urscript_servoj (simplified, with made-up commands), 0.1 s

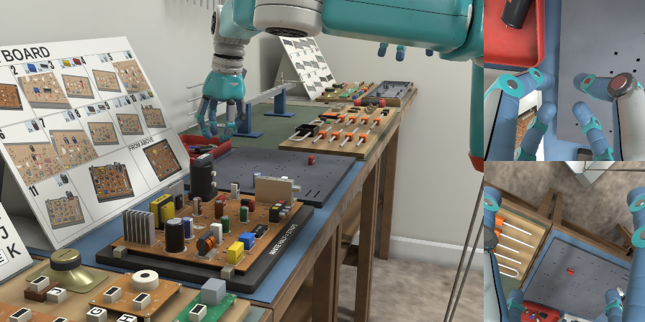R joints 107 17 -54 102 106 -105 21, 286 49 211, 0 0 -100, 0 100 0, 126, tips 0 -73 123, 72 0 123, 0 72 123, -72 0 123. L joints 88 68 -84 89 -87 73 -74, 560 335 57, 17 0 -98, -41 -91 -7, 27, tips 0 20 123, 21 0 123, 0 -20 123, -20 0 123. Torso joints 334. Base. Camera -154 1114 296, 62 -74 -27, -77 -64 0
right: servoj([1.8624, 0.2941, -0.9481, 1.7725, 1.8414, -1.8311, 0.3614])
right: rq_move(0)
right: set_thumb([0.000, -0.073, 0.123])
right: set_index([0.072, 0.000, 0.123])
right: set_middle([0.000, 0.072, 0.123])
right: set_ring([-0.072, 0.000, 0.123])
left: servoj([1.5343, 1.1827, -1.4578, 1.5591, -1.5257, 1.2749, -1.2902])
left: rq_move(200)
left: set_thumb([0.000, 0.020, 0.123])
left: set_index([0.021, 0.000, 0.123])
left: set_middle([0.000, -0.020, 0.123])
left: set_ring([-0.020, 0.000, 0.123])
set_torso([0.334])
set_base([0.000, 0.000, 0.0000])

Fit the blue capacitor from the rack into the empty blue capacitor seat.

right: servoj([1.8619, 0.2941, -0.9489, 1.7737, 1.8404, -1.8306, 0.3621])
left: servoj([1.5132, 1.3107, -1.4484, 1.7201, -1.4895, 1.3068, -1.2682])
set_base([0.000, 0.000, -0.0002])
